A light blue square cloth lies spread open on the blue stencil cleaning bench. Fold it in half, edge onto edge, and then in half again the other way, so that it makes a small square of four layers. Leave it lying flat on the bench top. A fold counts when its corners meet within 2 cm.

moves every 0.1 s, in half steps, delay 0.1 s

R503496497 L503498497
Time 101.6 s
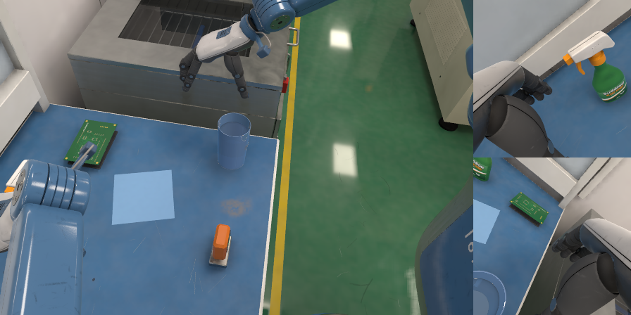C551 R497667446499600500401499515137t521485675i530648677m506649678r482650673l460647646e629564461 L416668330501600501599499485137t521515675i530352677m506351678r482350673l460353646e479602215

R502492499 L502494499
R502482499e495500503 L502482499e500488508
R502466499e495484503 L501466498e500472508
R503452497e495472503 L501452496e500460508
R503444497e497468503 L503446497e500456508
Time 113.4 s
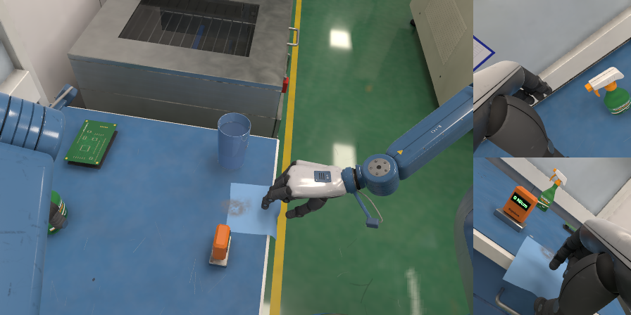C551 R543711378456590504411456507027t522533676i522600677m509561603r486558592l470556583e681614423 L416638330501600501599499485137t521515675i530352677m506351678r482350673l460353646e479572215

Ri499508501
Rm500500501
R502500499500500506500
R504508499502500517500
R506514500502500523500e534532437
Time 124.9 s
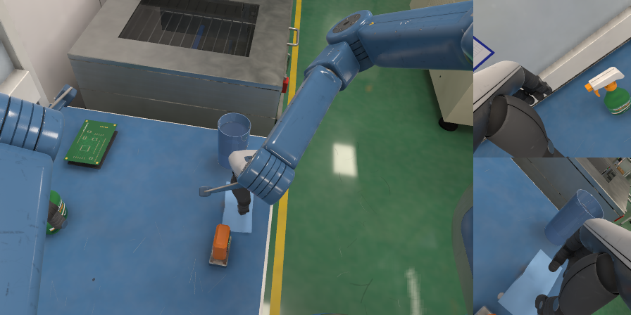C551 R516696377502600497492503600029t521532676i522601678m509562605r486557594l470556584e580618439 L416638330501600500599499485137t521515675i530352677m506351678r482350673l460353646e479572215

R508500494505524504500e427454501
R507498496505524504500e432456498
hold
hold
R502498499501500498500
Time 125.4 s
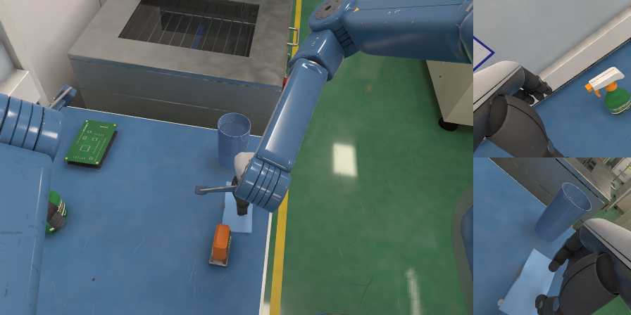C551 R517696376499600500506500600029t521532676i522601678m509562605r486557594l470556584e569611439 L415639330501600500599499485137t521515675i530352677m506351678r482350673l460353646e479572215

hold
hold
hold
R501498496
hold
R503498497
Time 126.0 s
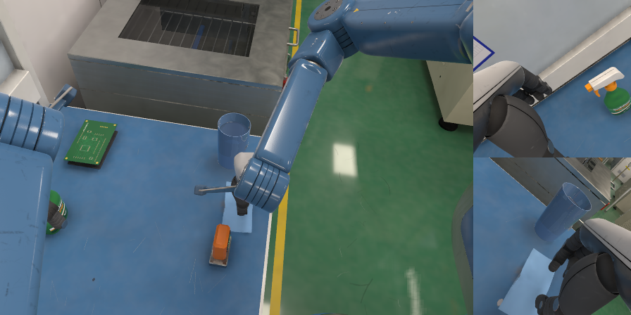C551 R517696376500600500506500600029t521532676i522601678m509562605r486557594l470556584e569611439 L416638330501600500599499485137t521515675i530352677m506351678r482350673l460353646e479572215

hold
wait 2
R505516505
R511534513498500499500
R513544520496500499500e518498509
R513542520496500501500e516496509
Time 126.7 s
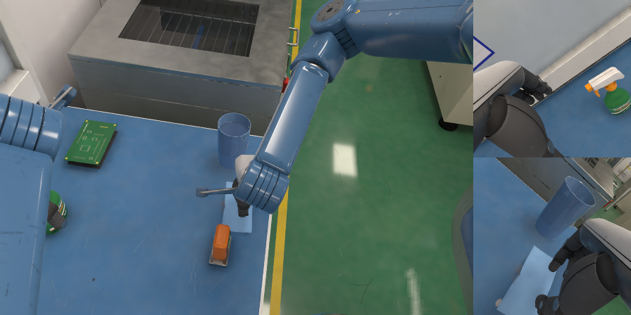C551 R518702379500600499506501600029t521532676i522601678m509562605r486557594l470556584e572612440 L416638330501600500599499485137t521515675i530352677m506351678r482350673l460353646e479572215

R511534513e511500505
R507524506
R502516501
R501514498
hold
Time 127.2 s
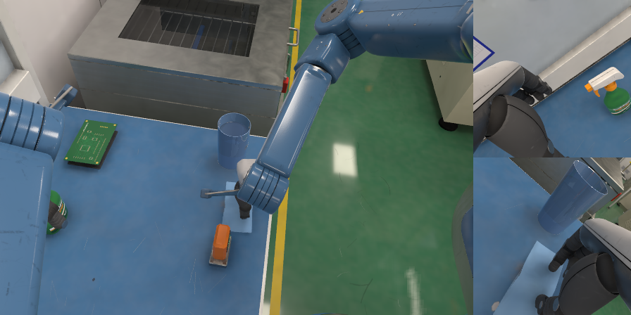C551 R519709381500600498506502600029t521532676i521601678m509562605r486557594l470556584e574613440 L416638330501600500599499485137t521515675i530352677m506351678r482350673l460353646e479572215

R503502497
hold
L502498499
hold
R501504496504500499500
R502504494508496500500
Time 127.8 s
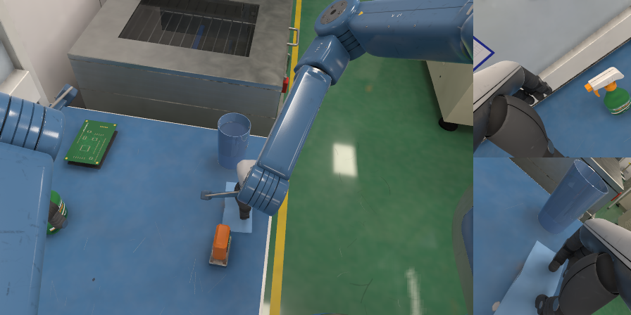C551 R519709381500600500506500600028t521532676i521601678m509562605r486557594l470556584e573613440 L416638330501600500599499485137t521515675i530352677m506351678r482350673l460353646e479572215

R502504494508484500500
R503504497504470499500t500499501
R504504499502462501500e501478513
R504504501500460500500
R506504500502460501500
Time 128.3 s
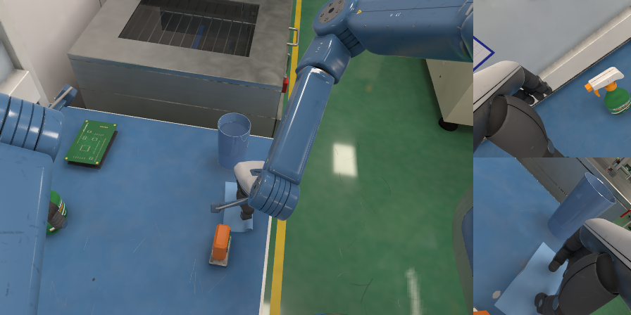C551 R519709381499600502481498598027t523533676i521601678m509562605r486557594l470556584e573610442 L416638330501600500599499485137t521515675i530352677m506351678r482350673l460353646e479572215

R504504499502460501500t498497501
R506504500502460501500t497497501
R504504499502460501500
R506504500502460501500t497496501e510474517
R506504500502460501500t497496500
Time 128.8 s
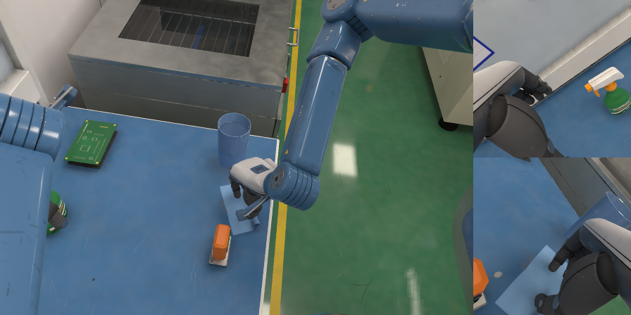C551 R519709380498600502448498585028t522533677i521601678m509562605r486557594l470556584e577603447 L416638330501600500599499485137t521515675i530352677m506351678r482350673l460353646e479572215

R508504500502462501500
R511504499502460501500t497497500
R515502500502460501500
R516502500499460502500
R519502499499460502500e530468521
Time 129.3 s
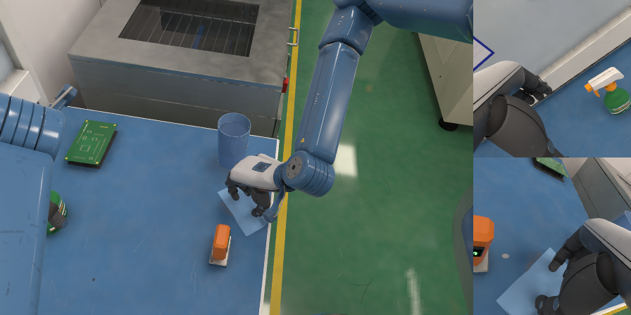C551 R521709380499600502422498562029t521531677i521601678m509562605r486557594l470556584e584596452 L416638330501600500599499485137t521515675i530352677m506351678r482350673l460353646e479572215

R521502500499460502500e528468518
R521502498499462502500t499498500e530470519
R521502500499462502500e535470518
R519502499499460502500t500498500e537472516
R517500498499460502500e533470515
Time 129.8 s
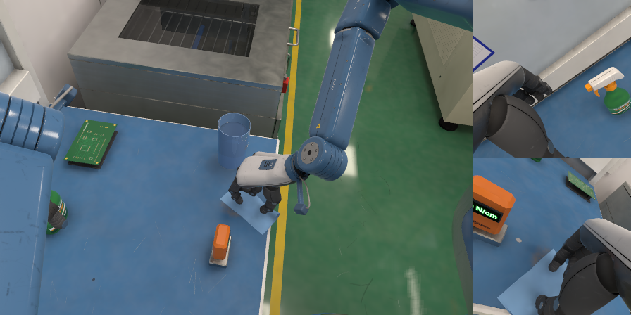C551 R525709380498600501405498531029t520531676i521601678m509562605r486557594l470556584e592587457 L416638330501600500599499485137t521515675i530352677m506351678r482350673l460353646e479572215

R515500500499460502500e529470514
R510500501499464502500t500498501e526474511
R506500500499476502500e515484506
Rt500499500
hold
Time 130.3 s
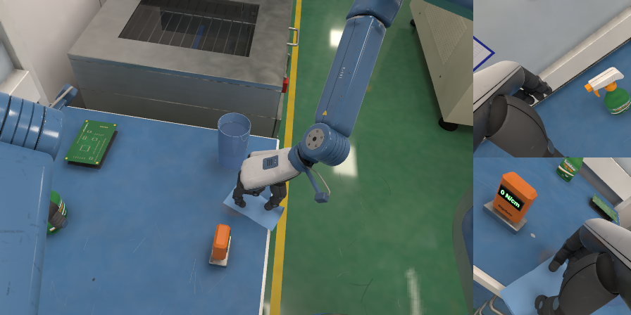C551 R527709380497600501400497506029t521531677i521601678m509562605r486557594l470556584e597582460 L416638330501600500599499485137t521515675i530352677m506351678r482350673l460353646e479572215

hold
Rt500500501
R502500501500498500500
R502502501500488500500
R502504501499478502500
R504504501499472502500
